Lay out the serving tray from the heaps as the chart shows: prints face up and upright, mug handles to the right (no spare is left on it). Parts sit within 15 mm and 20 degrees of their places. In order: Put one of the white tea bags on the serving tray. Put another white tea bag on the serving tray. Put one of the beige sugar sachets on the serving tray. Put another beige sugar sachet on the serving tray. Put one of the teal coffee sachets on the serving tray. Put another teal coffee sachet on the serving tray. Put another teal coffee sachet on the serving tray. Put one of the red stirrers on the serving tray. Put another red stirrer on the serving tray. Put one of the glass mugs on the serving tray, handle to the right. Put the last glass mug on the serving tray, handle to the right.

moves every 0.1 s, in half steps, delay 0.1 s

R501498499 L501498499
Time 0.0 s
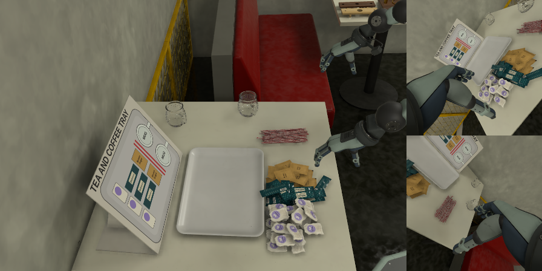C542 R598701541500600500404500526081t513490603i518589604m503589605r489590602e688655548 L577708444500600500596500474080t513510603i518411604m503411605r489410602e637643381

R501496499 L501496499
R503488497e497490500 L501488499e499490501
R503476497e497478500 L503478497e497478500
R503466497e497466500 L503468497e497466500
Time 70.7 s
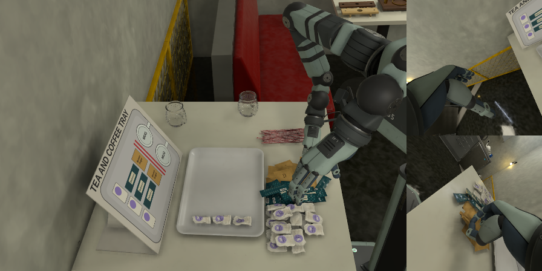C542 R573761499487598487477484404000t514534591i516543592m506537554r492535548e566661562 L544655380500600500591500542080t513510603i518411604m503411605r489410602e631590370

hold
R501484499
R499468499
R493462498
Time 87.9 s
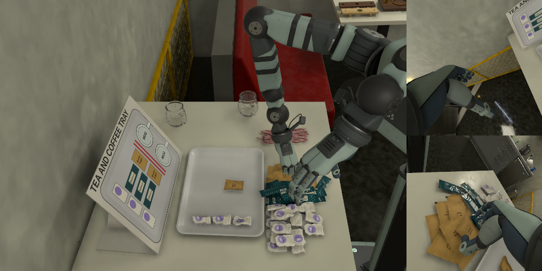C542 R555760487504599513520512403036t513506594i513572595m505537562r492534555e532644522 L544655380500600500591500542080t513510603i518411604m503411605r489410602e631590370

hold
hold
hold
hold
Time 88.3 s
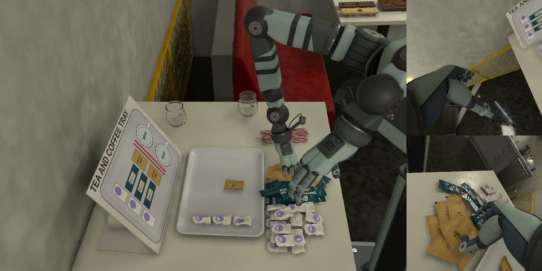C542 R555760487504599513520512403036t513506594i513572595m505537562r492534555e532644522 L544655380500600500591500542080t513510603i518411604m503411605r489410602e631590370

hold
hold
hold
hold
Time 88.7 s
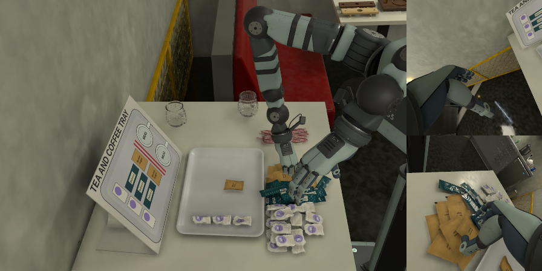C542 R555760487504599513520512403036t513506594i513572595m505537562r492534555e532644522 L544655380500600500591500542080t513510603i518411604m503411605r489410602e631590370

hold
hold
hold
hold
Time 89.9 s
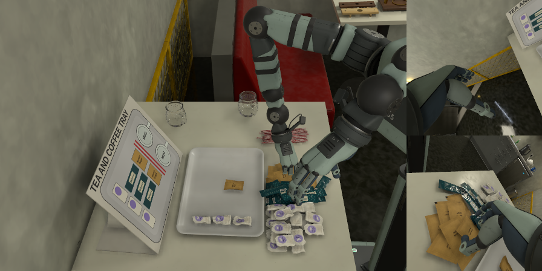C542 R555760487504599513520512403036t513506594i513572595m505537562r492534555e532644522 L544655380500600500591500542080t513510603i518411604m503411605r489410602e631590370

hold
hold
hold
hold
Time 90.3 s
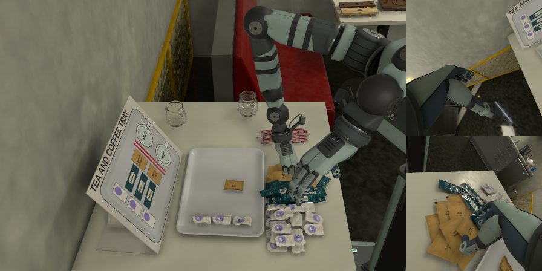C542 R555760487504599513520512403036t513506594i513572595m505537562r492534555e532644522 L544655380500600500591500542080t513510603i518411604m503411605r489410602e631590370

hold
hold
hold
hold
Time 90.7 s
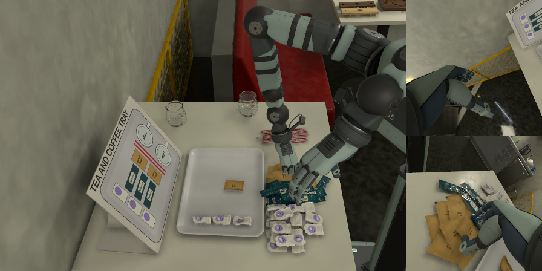C542 R555760487504599513520512403036t513506594i513572595m505537562r492534555e532644522 L544655380500600500591500542080t513510603i518411604m503411605r489410602e631590370

hold
hold
hold
hold
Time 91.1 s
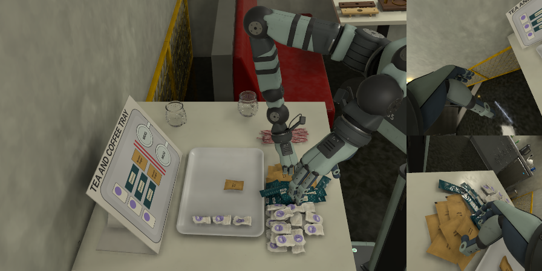C542 R555760487504599513520512403036t513506594i513572595m505537562r492534555e532644522 L544655380500600500591500542080t513510603i518411604m503411605r489410602e631590370

hold
hold
hold
hold
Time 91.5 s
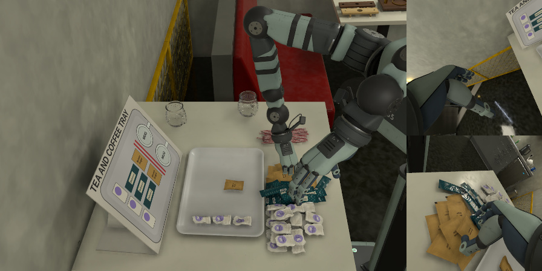C542 R555760487504599513520512403036t513506594i513572595m505537562r492534555e532644522 L544655380500600500591500542080t513510603i518411604m503411605r489410602e631590370

hold
hold
hold
hold
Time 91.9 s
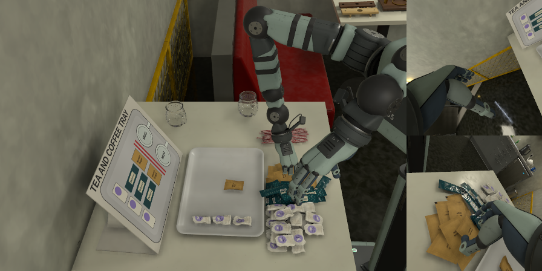C542 R555760487504599513520512403036t513506594i513572595m505537562r492534555e532644522 L544655380500600500591500542080t513510603i518411604m503411605r489410602e631590370

hold
hold
hold
hold
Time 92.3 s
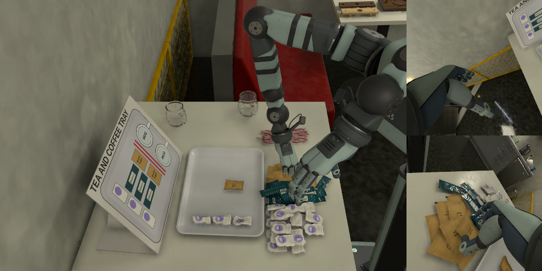C542 R555760487504599513520512403036t513506594i513572595m505537562r492534555e532644522 L544655380500600500591500542080t513510603i518411604m503411605r489410602e631590370

hold
hold
hold
hold
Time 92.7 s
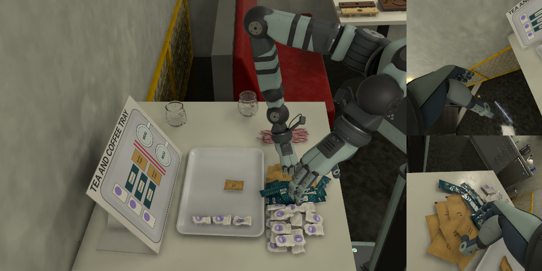C542 R555760487504599513520512403036t513506594i513572595m505537562r492534555e532644522 L544655380500600500591500542080t513510603i518411604m503411605r489410602e631590370

hold
hold
hold
hold
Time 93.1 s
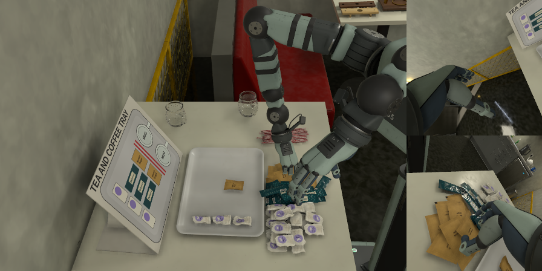C542 R555760487504599513520512403036t513506594i513572595m505537562r492534555e532644522 L544655380500600500591500542080t513510603i518411604m503411605r489410602e631590370

hold
hold
hold
hold
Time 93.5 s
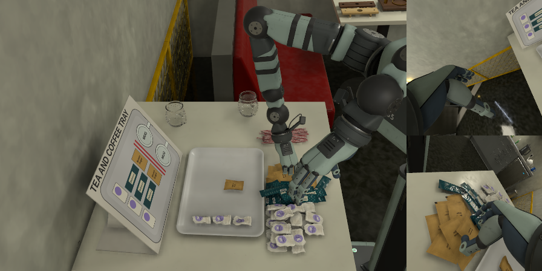C542 R555760487504599513520512403036t513506594i513572595m505537562r492534555e532644522 L544655380500600500591500542080t513510603i518411604m503411605r489410602e631590370

hold
hold
hold
hold
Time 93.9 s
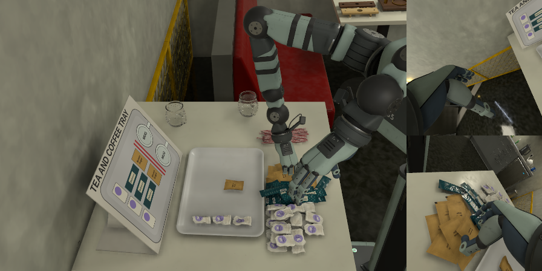C542 R555760487504599513520512403036t513506594i513572595m505537562r492534555e532644522 L544655380500600500591500542080t513510603i518411604m503411605r489410602e631590370

hold
hold
hold
hold
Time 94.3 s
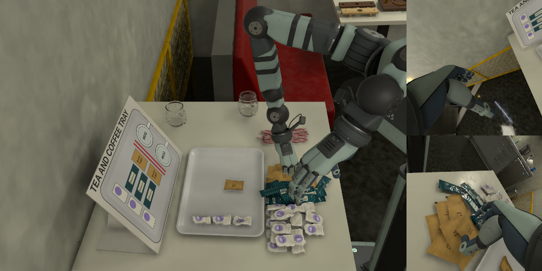C542 R555760487504599513520512403036t513506594i513572595m505537562r492534555e532644522 L544655380500600500591500542080t513510603i518411604m503411605r489410602e631590370

hold
hold
hold
hold
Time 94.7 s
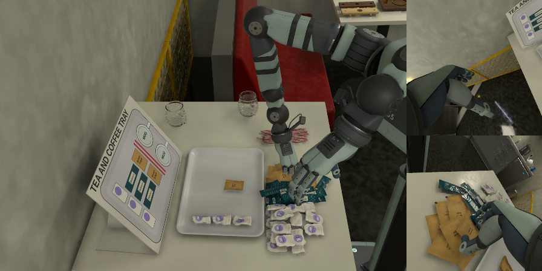C542 R555760487504599513520512403036t513506594i513572595m505537562r492534555e532644522 L544655380500600500591500542080t513510603i518411604m503411605r489410602e631590370

hold
hold
hold
hold
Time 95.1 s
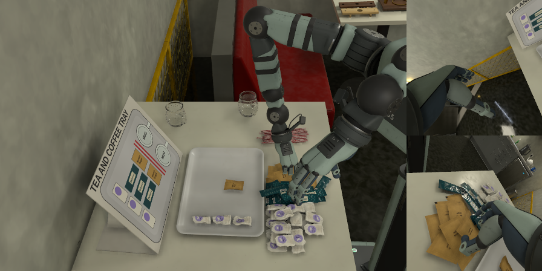C542 R555760487504599513520512403036t513506594i513572595m505537562r492534555e532644522 L544655380500600500591500542080t513510603i518411604m503411605r489410602e631590370

hold
hold
hold
hold
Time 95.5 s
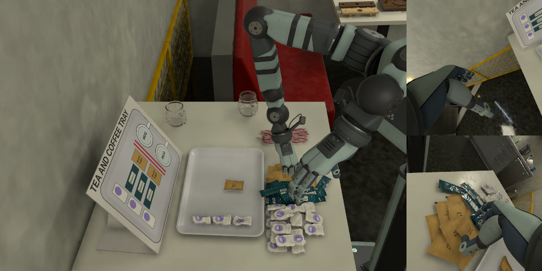C542 R555760487504599513520512403036t513506594i513572595m505537562r492534555e532644522 L544655380500600500591500542080t513510603i518411604m503411605r489410602e631590370

hold
hold
hold
hold
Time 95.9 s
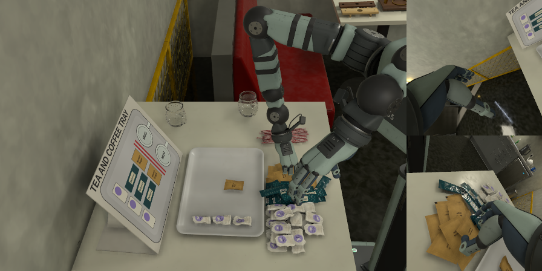C542 R555760487504599513520512403036t513506594i513572595m505537562r492534555e532644522 L544655380500600500591500542080t513510603i518411604m503411605r489410602e631590370

hold
hold
hold
hold
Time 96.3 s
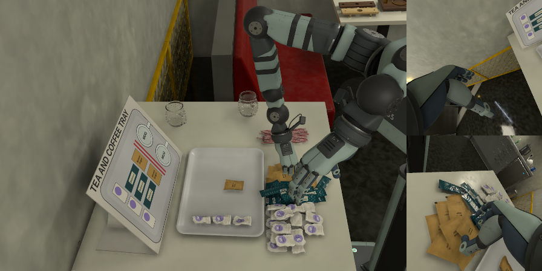C542 R555760487504599513520512403036t513506594i513572595m505537562r492534555e532644522 L544655380500600500591500542080t513510603i518411604m503411605r489410602e631590370

hold
hold
hold
hold
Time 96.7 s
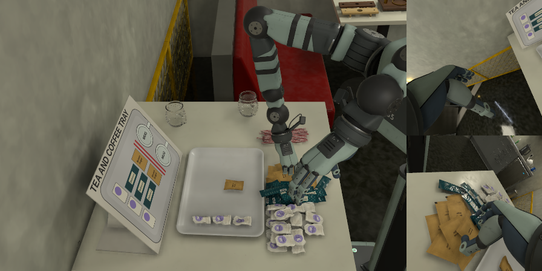C542 R555760487504599513520512403036t513506594i513572595m505537562r492534555e532644522 L544655380500600500591500542080t513510603i518411604m503411605r489410602e631590370

hold
hold
hold
hold
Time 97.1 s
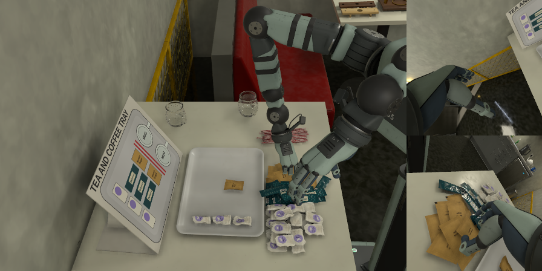C542 R555760487504599513520512403036t513506594i513572595m505537562r492534555e532644522 L544655380500600500591500542080t513510603i518411604m503411605r489410602e631590370

hold
hold
hold
hold
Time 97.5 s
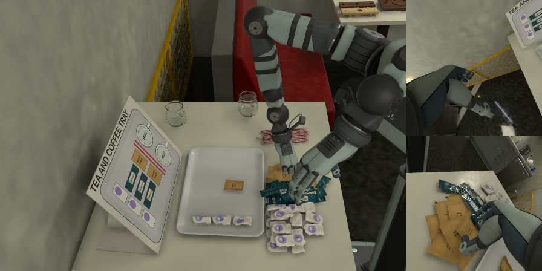C542 R555760487504599513520512403036t513506594i513572595m505537562r492534555e532644522 L544655380500600500591500542080t513510603i518411604m503411605r489410602e631590370

hold
hold
hold
hold
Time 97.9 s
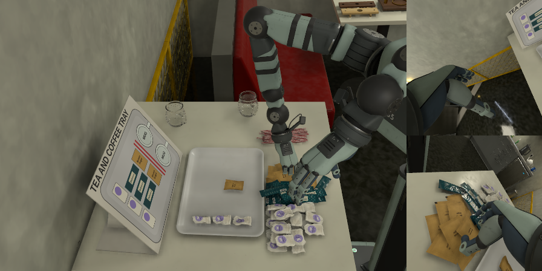C542 R555760487504599513520512403036t513506594i513572595m505537562r492534555e532644522 L544655380500600500591500542080t513510603i518411604m503411605r489410602e631590370

hold
hold
hold
hold
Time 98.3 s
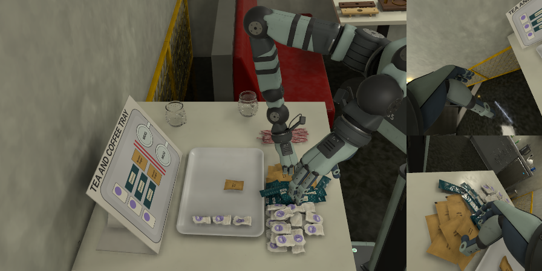C542 R555760487504599513520512403036t513506594i513572595m505537562r492534555e532644522 L544655380500600500591500542080t513510603i518411604m503411605r489410602e631590370

hold
hold
hold
hold
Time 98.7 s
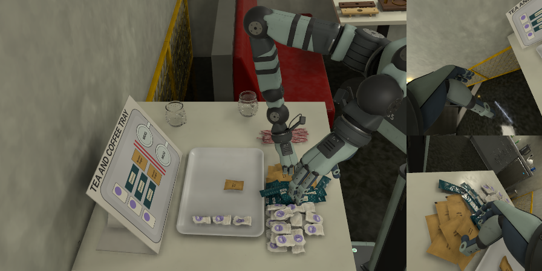C542 R555760487504599513520512403036t513506594i513572595m505537562r492534555e532644522 L544655380500600500591500542080t513510603i518411604m503411605r489410602e631590370

hold
hold
hold
hold
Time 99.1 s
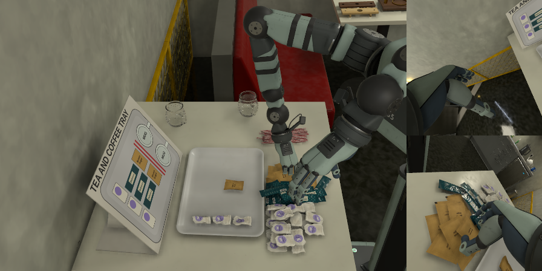C542 R555760487504599513520512403036t513506594i513572595m505537562r492534555e532644522 L544655380500600500591500542080t513510603i518411604m503411605r489410602e631590370

hold
hold
R503508500497502500500
R503518503496504498500
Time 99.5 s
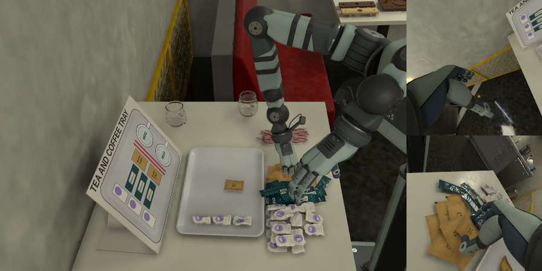C542 R555760487504599513520512403036t513506594i513572595m505537562r492534555e532644522 L544655380500600500591500542080t513510603i518411604m503411605r489410602e631590370

R503518503496504498500
R501516501
R503516500
R503514500t500501499i500498498
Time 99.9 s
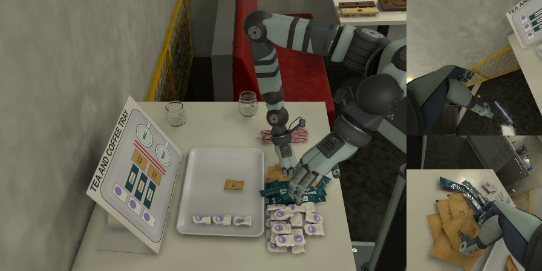C542 R555764487505599511518509402036t513506594i513572595m505537562r492534555e532649524 L544655380500600500591500542080t513510603i518411604m503411605r489410602e631590370

R503510500t500503498i500499499
R503506500t500502500i500498500m500500499r500500499
R503502500t500500499i500499498m501500500r500499500
Rt500501499i500499500
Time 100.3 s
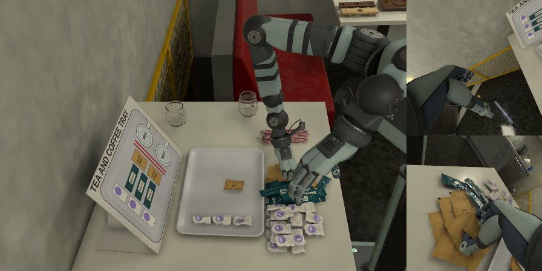C542 R555766487505599511518509402033t513508593i513571594m505537562r492534555e532651524 L544655380500600500591500542080t513510603i518411604m503411605r489410602e631590370

Rt500502499i500499500m500500499r500500499
Rt500501498i500500499m500500501r500501500
Rt500504498i500496498
Rr500500501
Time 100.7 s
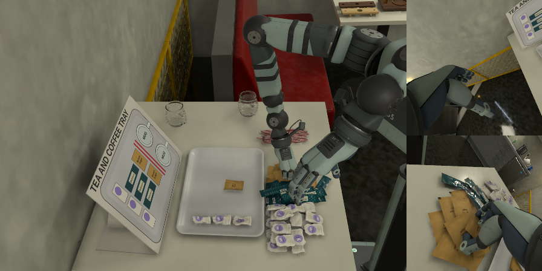C542 R555767487505599511518509402031t513509592i513569593m505537561r492534555e532651524 L544655380500600500591500542080t513510603i518411604m503411605r489410602e631590370

Rt500501500i500499500m500499500
Rt500502500i500498500m500500498r500500499
Rm500500497r500500498
hold
